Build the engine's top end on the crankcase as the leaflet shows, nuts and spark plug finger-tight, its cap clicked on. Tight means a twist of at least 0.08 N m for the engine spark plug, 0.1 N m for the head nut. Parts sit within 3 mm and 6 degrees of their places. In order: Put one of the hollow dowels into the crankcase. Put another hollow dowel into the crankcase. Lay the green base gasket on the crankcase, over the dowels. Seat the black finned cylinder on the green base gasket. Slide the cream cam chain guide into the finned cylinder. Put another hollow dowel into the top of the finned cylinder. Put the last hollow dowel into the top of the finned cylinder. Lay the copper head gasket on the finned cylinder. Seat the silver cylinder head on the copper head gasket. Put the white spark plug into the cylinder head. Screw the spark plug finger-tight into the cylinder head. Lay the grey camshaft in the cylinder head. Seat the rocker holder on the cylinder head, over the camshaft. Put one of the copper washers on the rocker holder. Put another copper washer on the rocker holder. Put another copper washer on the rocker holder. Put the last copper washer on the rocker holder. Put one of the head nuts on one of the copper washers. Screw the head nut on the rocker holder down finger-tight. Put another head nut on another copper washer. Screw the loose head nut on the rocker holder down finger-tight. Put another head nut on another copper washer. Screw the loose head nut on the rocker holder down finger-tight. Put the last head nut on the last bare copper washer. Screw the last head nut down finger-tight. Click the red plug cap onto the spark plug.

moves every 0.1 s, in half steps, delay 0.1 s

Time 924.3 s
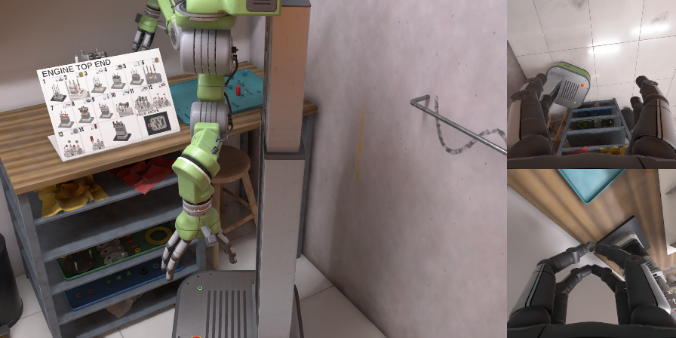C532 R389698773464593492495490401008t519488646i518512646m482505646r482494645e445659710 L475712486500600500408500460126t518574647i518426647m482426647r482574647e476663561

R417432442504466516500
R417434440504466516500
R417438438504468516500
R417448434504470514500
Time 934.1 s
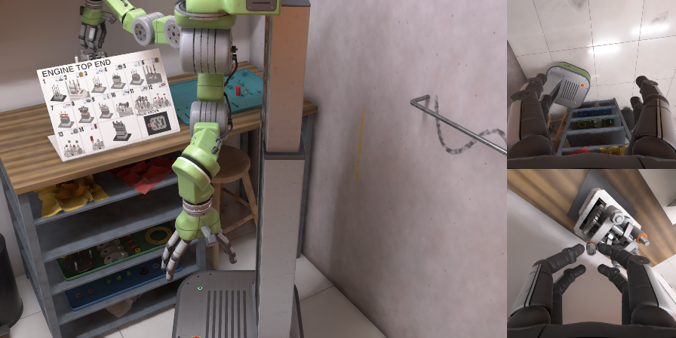C532 R353685748483599503480500402019t518483647i518518647m482517646r482482646e418651699 L474712486500600500408500460126t518574647i518426647m482426647r482574647e476662561

R506496484500392500500
R510498486500392500500
R510498488500394500500
R512498490500394500500
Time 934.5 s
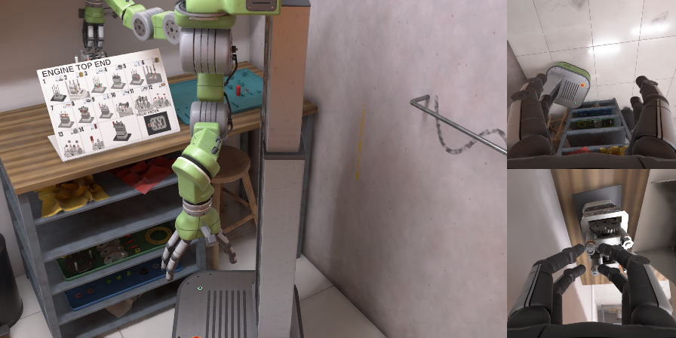C532 R354685745486599491555500417019t518483647i518518647m482517646r482482646e417648702 L474712486500600500408500460126t518574647i518426647m482426647r482574647e476662561

R514496492500394500500
R512496494500410500500
R508496496500450500500
R506498496500484500500
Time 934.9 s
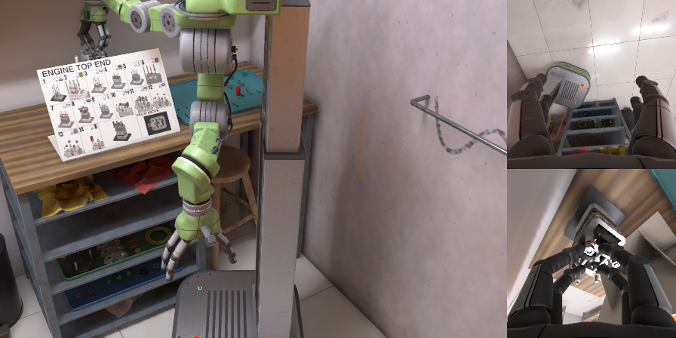C532 R356685744496598483597500476019t518483647i518518647m482517646r482482646e415642704 L474712486500600500408500460126t518574647i518426647m482426647r482574647e476662561

hold
Re500516500
R502496498
hold
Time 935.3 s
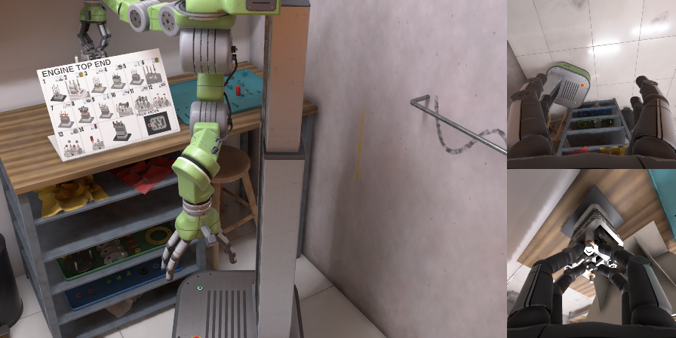C532 R357685743497598483599500483020t518482647i518518647m482517646r482482646e414642704 L474712486500600500408500460126t518574647i518426647m482426647r482574647e476662561

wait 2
Rt500502500i500498500m500499500r500501500
Rt500505500i500494500m500496500r500505500
Rt500503500
Rt500500499i500494499m500496500
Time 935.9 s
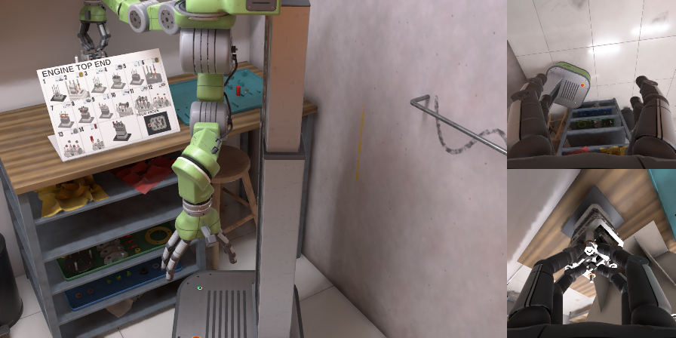C532 R357685743497598483598500483017t518483647i518516647m482516646r482483646e414643704 L474712486500600500408500460126t518574647i518426647m482426647r482574647e476662561

Ri500494499m500496500r500505500
Ri500497500m500496500r500505500
Ri500499500m500496500
Rm500495500r500505500
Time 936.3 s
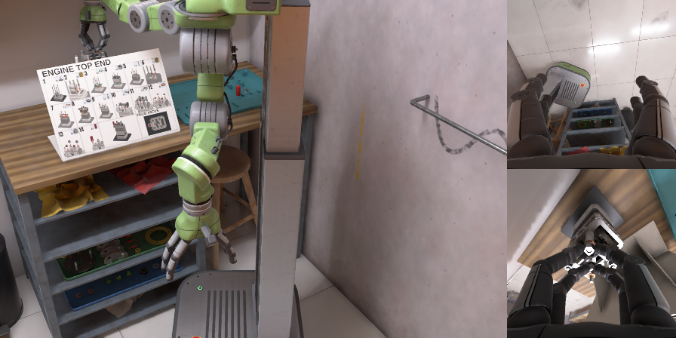C532 R357685743497598483598500483013t518482646i518511647m482511646r482490647e414643704 L475712486500600500408500460126t518574647i518426647m482426647r482574647e476662561

Rt500500501i500500499m500495500r500505500
Rm500495500
R502498498500502502500t500504499i500493498m500496498r500505498
R498498498502534502500t500515493i500477489m500480488r500520488
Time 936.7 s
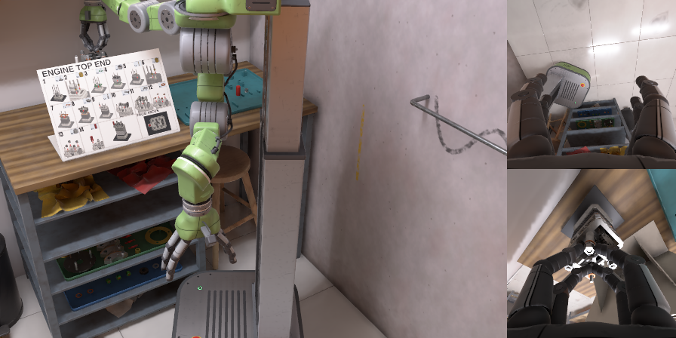C532 R357685743497598483598500482014t518482647i518512647m482507647r482493647e414643704 L474712486500600500408500460126t518574647i518426647m482426647r482574647e476662561

R494498500502576500500t500525487i500464478m500468477r500533477
R492498502500602500500t500526485i500461473m500465474r500536473
R490496506498606500500t500526485i500461472m500464473r500536472
R492496508500606500500i500462473m500465474r500536473
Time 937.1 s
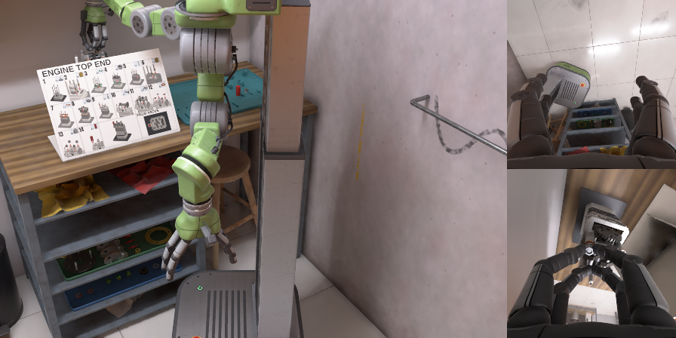C532 R355685744488599487574500433007t518486645i518509646m482505645r482496645e416646703 L475712486500600500408500460126t518574647i518426647m482426647r482574647e476662561

R496496510500606502500t500525486
R498496512500608502500
R502496514500608500500
R504496514500606500500
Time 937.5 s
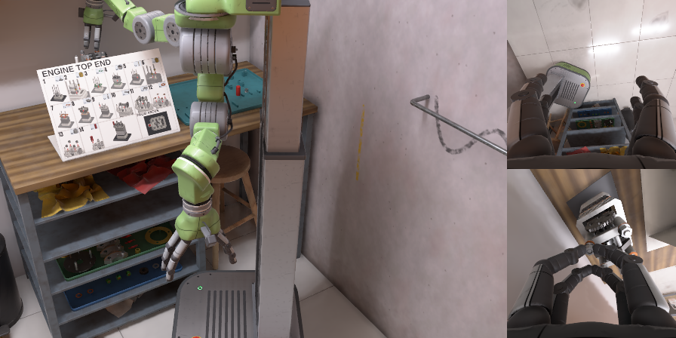C532 R353685747482598499505499400006t518487645i518509646m482505645r482496645e418650700 L474712486500600500408500460126t518574647i518426647m482426647r482574647e476662561

R506496514502606500500
R510496514502606498500
R514496514500606498500
R516496512500606500500
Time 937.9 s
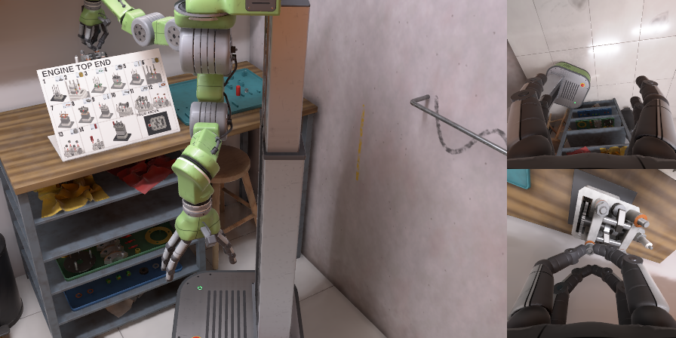C532 R354685750487598511433500426006t518487645i518509646m482505645r482496645e418651697 L474712485500600500408500460126t518574647i518426647m482426647r482574647e476662561

R520496510500608500500
R522496506500608498500
R522496504500606498500
R522496500500606498500t501523487i499461472
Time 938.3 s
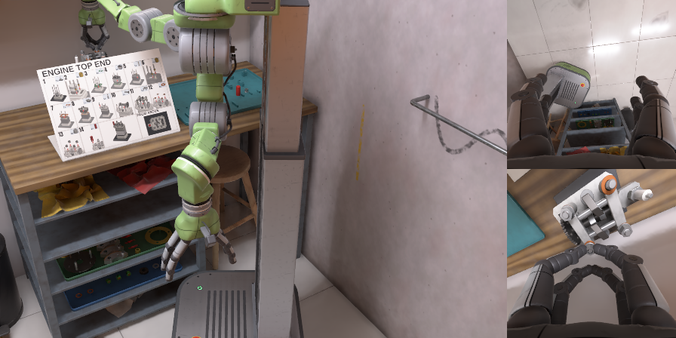C532 R356685751498599517400499495006t518487645i518509646m482505645r482496645e417647696 L474712486500600500408500460126t518574647i518426647m482426647r482574647e476662561

R524496498500606498500
R524496494500606498500
R522496490500606498500
R520496488500606498500
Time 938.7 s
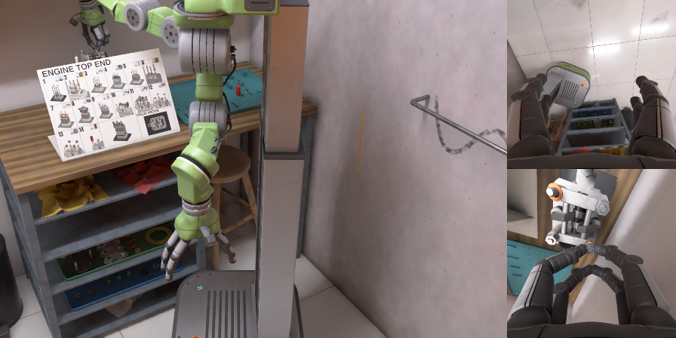C532 R359685751510599513426499567006t519487645i518509646m482505645r482496645e414638696 L474712486500600500408500460126t518574647i518426647m482426647r482574647e476662561

R518496486498606498500
R514496484498606500500
R512496482498604500500t500523488i499460471
R510496486498572498500
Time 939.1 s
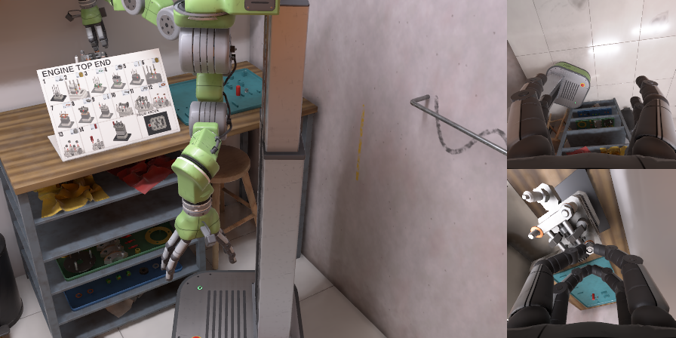C532 R361685748516599502495499600006t519487645i518509646m482505645r482496645e412626699 L474712486500600500408500460126t518574647i518426647m482426647r482574647e476662561

hold
R508496494500504500500
hold
Re496554502
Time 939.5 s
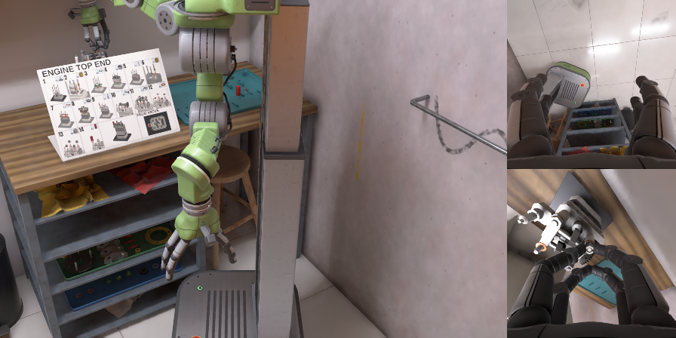C532 R361685747516599498518499598006t519487645i518509646m482505645r482496645e412621701 L474712486500600500408500460126t518574647i518426647m482426647r482574647e476662561

hold
hold
R504496496500500500500
hold
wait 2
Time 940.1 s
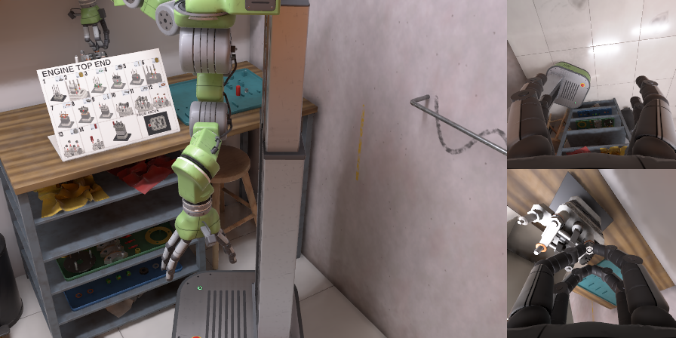C532 R361685747516599498519499598006t519486645i518509646m482505645r482496645e412621701 L474712486500600500408500460126t518574647i518426647m482426647r482574647e476662561

R504498498500500500500
hold
R504496496
hold
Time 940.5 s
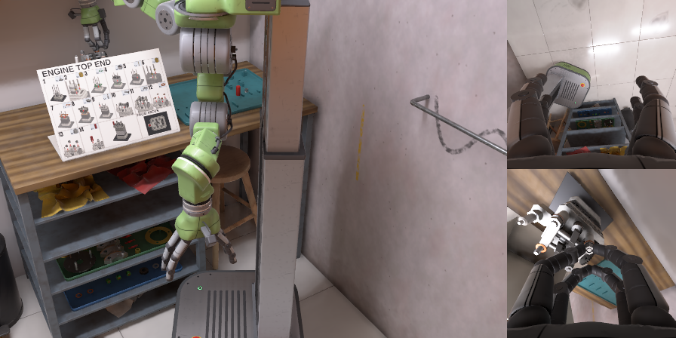C532 R361685747516599498519499598006t519486645i518508646m482505645r482496645e411621701 L474712486500600500408500460126t518574647i518426647m482426647r482574647e476662561

hold
R504498498500500500500
hold
hold
hold
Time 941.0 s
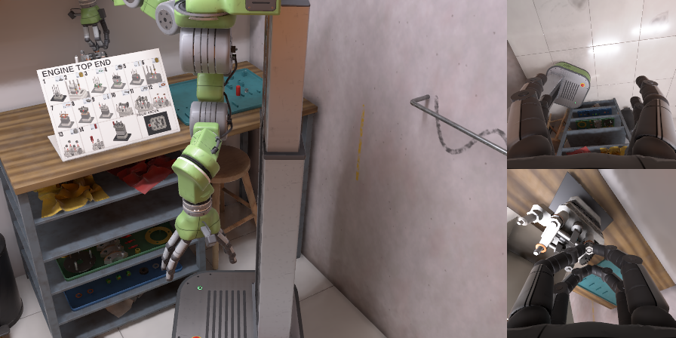C532 R361685747516599498519499598006t519486645i518508646m482505645r482496645e411621701 L474712486500600500408500460126t518574647i518426647m482426647r482574647e476662561

Rt500516492i500472483m500475485r500525484
Rt500504498i500493497m500493497r500507497
Rt500499500i500501500m500501500r500499500
Rt500499500m500501500r500499500
Rt500499500i500502500m500501500r500499500
Rt500498500i500502500m500502500r500499500
Rt500498500i500502500r500498500
hold
Ri500505500m500507500r500493500
Rm500507500r500492500
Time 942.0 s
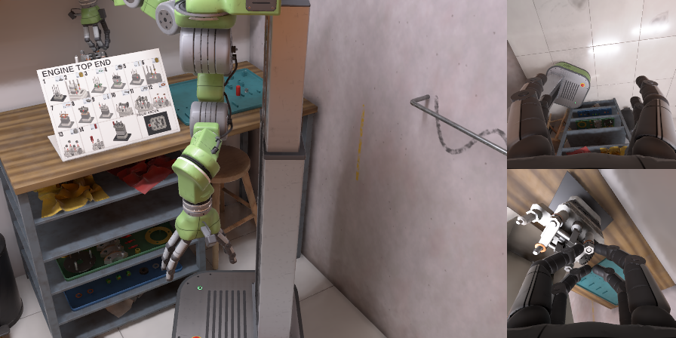C532 R361685747517599498519499598015t519482646i518512646m482509646r482492646e411621701 L474712486500600500408500460126t518574647i518426647m482426647r482574647e476662561

R502496498500484500500t500501501m500507501r500492501e498510498
R504496502498444500500
R504498504498408498500
R502496508500394500500i500501500
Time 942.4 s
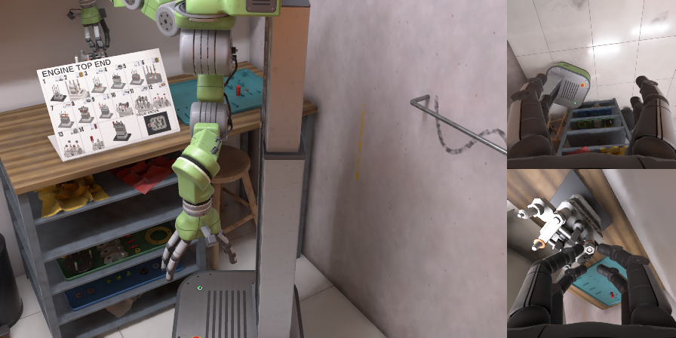C532 R361685748517599500502500600019t519482646i518516646m482516646r482484646e412623700 L474712486500600500408500460126t518574647i518426647m482426647r482574647e476663561

R500498508502394500500m500501500
R496498508502394500500
R492498508500392498500
R490498506500392498500
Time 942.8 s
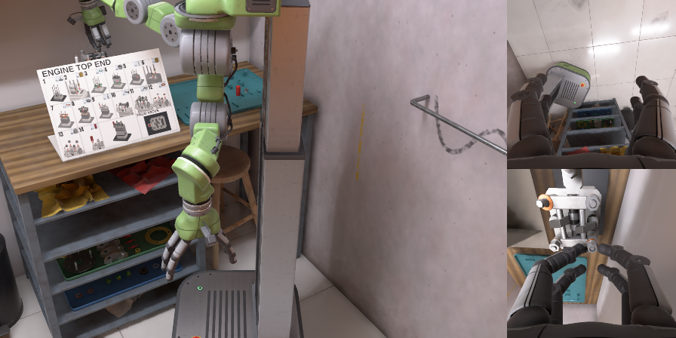C532 R360685750512599512431499573019t519482647i518517646m482517646r482483647e414634696 L474712486500600500408500460126t518574647i518426647m482426647r482574647e476663561

R490498502500394500500
R490498500500394500500
R490498498500394500500
R490498496500394500500
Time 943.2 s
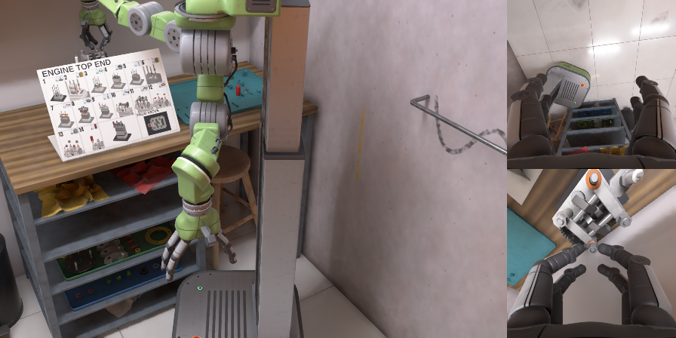C532 R357685752500598517400500503019t519482647i518517646m482517646r482483647e417642695 L474712486500600500408500460126t518574647i518426647m482426647r482574647e476663561

R490498492500392500500
R492498490500392500500
R494498488500394500500
R494498488500394500500
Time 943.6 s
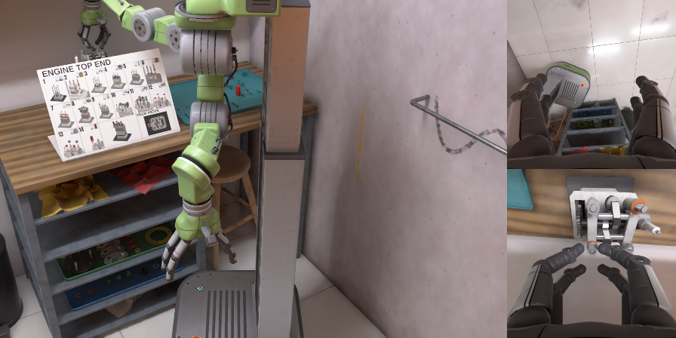C532 R354685750488599512428500431019t519482647i518517646m482517646r482483647e419647696 L474712486500600500408500460126t518574647i518426647m482426647r482574647e476663561

R496498486500392502500
R500498484500392500500
R504496486502394500500
R506496486500394500500
